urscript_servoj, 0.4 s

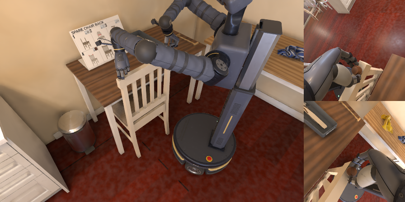R joints 110 21 -97 111 115 -108 -162, 392 -82 970, 6 19 -98, -32 -92 -20, 26, tips 15 26 124, 24 66 126, 6 66 126, -10 40 66, -22 39 59. L joints 120 30 -125 80 111 -102 162, 557 263 970, 11 -16 -98, 55 -81 20, 25, tips 15 -26 124, 24 -66 126, 6 -67 125, -10 -40 66, -22 -39 59. Torso joints 606. Base. Camera 52 943 1641, 28 -61 -74, -92 -40 -2
servoj([1.9168, 0.3672, -1.6985, 1.9344, 2.0060, -1.8813, -2.8353]) # right
rq_move(187) # right
set_thumb([0.015, 0.026, 0.124]) # right
set_index([0.024, 0.066, 0.126]) # right
set_middle([0.006, 0.066, 0.126]) # right
set_ring([-0.010, 0.040, 0.066]) # right
set_little([-0.022, 0.039, 0.059]) # right
servoj([2.0875, 0.5256, -2.1893, 1.3894, 1.9460, -1.7778, 2.8324]) # left
rq_move(188) # left
set_thumb([0.015, -0.026, 0.124]) # left
set_index([0.024, -0.066, 0.126]) # left
set_middle([0.006, -0.067, 0.125]) # left
set_ring([-0.010, -0.040, 0.066]) # left
set_little([-0.022, -0.039, 0.059]) # left
set_torso([0.606])
set_base([0.000, 0.000, 0.0000])

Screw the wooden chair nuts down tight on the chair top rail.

servoj([1.9140, 0.3675, -1.7035, 1.9129, 2.0485, -1.8676, -2.7216]) # right
rq_move(232) # right
set_thumb([0.017, 0.043, 0.119]) # right
set_index([0.022, 0.058, 0.123]) # right
set_middle([0.006, 0.059, 0.122]) # right
set_ring([-0.010, 0.040, 0.063]) # right
set_little([-0.021, 0.039, 0.057]) # right
servoj([2.1008, 0.5494, -2.1799, 1.4432, 1.8918, -1.7530, 2.7431]) # left
rq_move(233) # left
set_thumb([0.016, -0.040, 0.120]) # left
set_index([0.022, -0.057, 0.123]) # left
set_middle([0.006, -0.060, 0.122]) # left
set_ring([-0.010, -0.040, 0.063]) # left
set_little([-0.021, -0.039, 0.056]) # left
set_base([0.000, 0.000, 0.0001])
